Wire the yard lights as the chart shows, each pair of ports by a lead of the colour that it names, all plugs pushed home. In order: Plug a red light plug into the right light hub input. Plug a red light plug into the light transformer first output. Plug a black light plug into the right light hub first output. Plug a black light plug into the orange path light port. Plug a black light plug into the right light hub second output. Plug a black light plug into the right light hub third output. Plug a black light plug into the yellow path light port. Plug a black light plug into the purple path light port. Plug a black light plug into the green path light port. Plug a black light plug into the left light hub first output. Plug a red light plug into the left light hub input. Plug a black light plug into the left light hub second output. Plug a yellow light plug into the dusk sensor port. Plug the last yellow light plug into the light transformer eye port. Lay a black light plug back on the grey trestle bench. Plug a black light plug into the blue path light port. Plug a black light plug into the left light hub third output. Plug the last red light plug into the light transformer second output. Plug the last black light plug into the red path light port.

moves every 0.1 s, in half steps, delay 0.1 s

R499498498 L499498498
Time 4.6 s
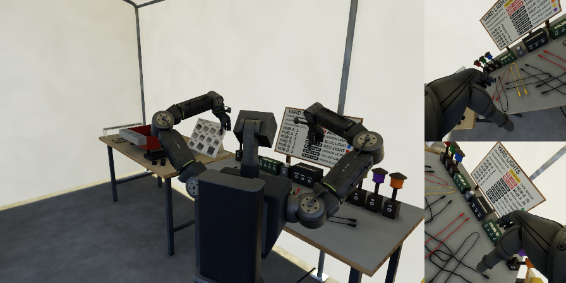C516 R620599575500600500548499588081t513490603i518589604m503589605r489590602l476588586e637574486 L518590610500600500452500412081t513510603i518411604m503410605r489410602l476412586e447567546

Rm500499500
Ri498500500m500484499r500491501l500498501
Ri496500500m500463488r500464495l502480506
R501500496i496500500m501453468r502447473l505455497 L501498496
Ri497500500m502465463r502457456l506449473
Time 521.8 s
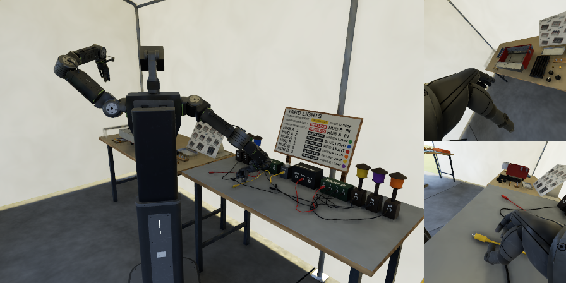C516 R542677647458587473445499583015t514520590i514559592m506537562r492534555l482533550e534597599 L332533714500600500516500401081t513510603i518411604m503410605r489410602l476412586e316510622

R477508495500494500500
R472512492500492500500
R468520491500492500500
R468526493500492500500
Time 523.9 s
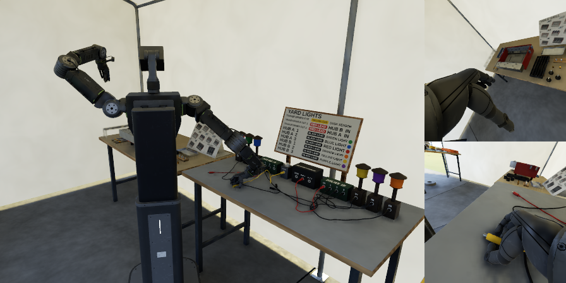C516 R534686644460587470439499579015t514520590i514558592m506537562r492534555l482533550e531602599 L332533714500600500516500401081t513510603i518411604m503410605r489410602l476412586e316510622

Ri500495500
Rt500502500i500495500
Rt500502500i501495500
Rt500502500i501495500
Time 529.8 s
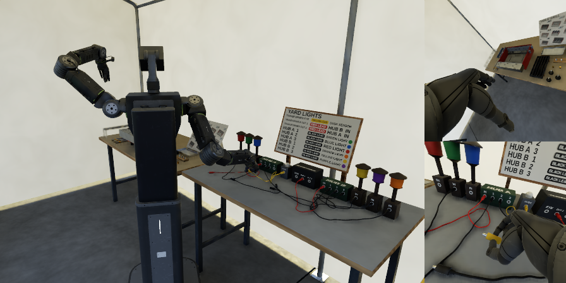C516 R558669663475587543586500550003t515526590i515547592m506538553r491536547l482535543e500612581 L332533714500600500516500401081t513510603i518411604m503410605r489410602l476412586e316510622

R526496509500532500500
R526496509499532498500
R528498508499532498500
R526500509499534498500
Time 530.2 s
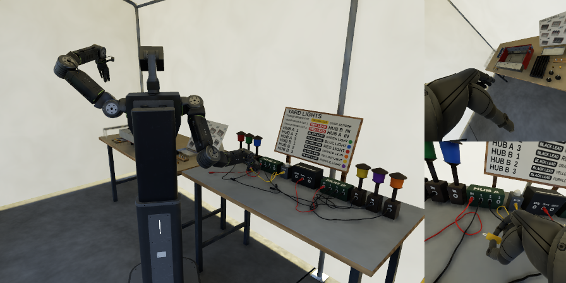C516 R563668665484587547595500532003t515527590i515547592m506538553r491536547l482535543e495618586 L332533714500600500516500401081t513510603i518411604m503410605r489410602l476412586e316510622

R528500508500534500500
R525502507500534500500
R529502506500532500500
R532502502499532498500
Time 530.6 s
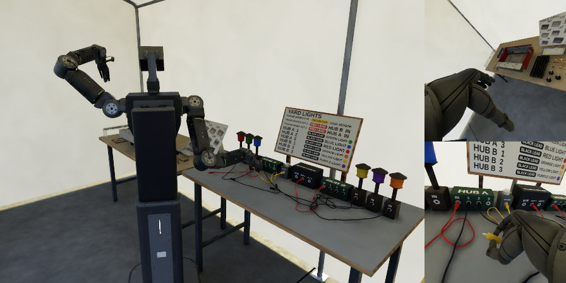C516 R568668667494587549599500513003t515527590i515547592m506538553r491536547l482535543e490625594 L332533714500600500516500401081t513510603i518411604m503410605r489410602l476412586e316510622

R536502501497532499500
R539502496497534499500
R540502494498534501500
R543502489498534501500
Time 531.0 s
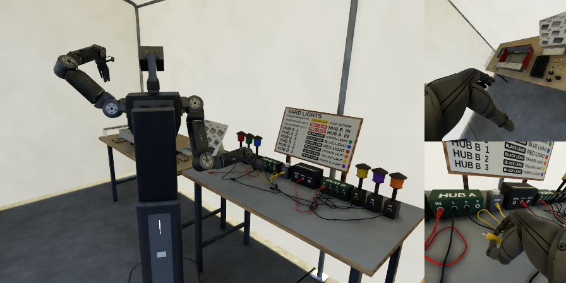C516 R575668667505587549600500491003t515527590i515547592m506538553r491536547l482535543e488632605 L332533714500600500516500401081t513510603i518411604m503410605r489410602l476412586e316510622

R544502488498532501500
R548500485497532499500
R549500482497532499500
R551500482497532499500
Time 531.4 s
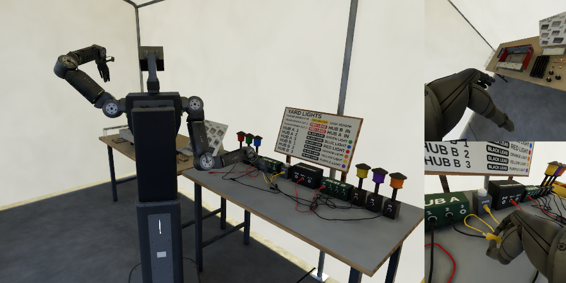C516 R582669665513587547596500474003t515527590i515547592m506538553r491536547l482535543e489634612 L332533714500600500516500401081t513510603i518411604m503410605r489410602l476412586e316510622

R553498481498534501500
R557498480498534501500
R560500479498534501500
R562500476496532499500
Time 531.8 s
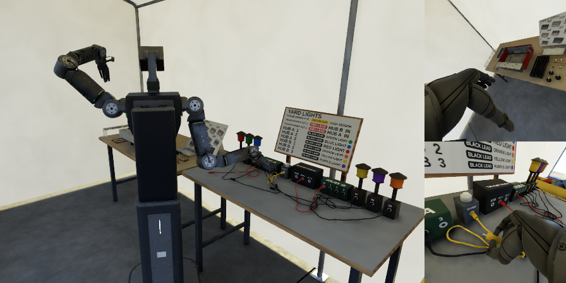C516 R593669661523588542588500453003t515527590i515547592m506538553r491536547l482535543e495635623 L332533714500600500516500401081t513510603i518411604m503410605r489410602l476412586e316510622

R563500474496532501500
R563504467496532499500
R564510463497532499500
R561518460495530497500
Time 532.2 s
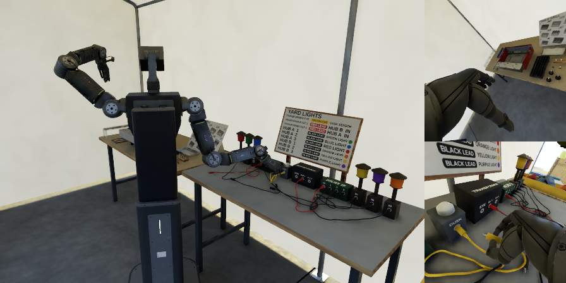C516 R603669657529589536579500438003t515527590i515547592m506538553r491536547l482535543e501634629 L332533714500600500516500401081t513510603i518411604m503410605r489410602l476412586e316510622

R559524460495526497500e553478521
R558528463495524497500
R558530471495522497500
R553526489
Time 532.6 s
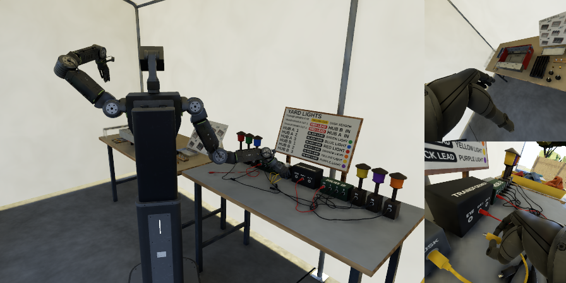C516 R615674650536589528566497425003t515527590i515547592m506538553r491536547l482535543e512629634 L332533714500600500516500401081t513510603i518411604m503410605r489410602l476412586e316510622

R548520506497508499500
R538510515
R529504518
R516500512
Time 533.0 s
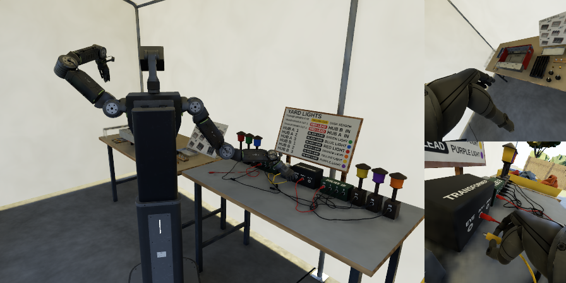C516 R622677650538589525562496422003t515527590i515547592m506538553r491536547l482535543e520625638 L332533714500600500516500401081t513510603i518411604m503410605r489410602l476412586e316510622

hold
Rt501504498i501496498
Rt500503499i500498499m500500501r500500501
Rm500499502l500499501
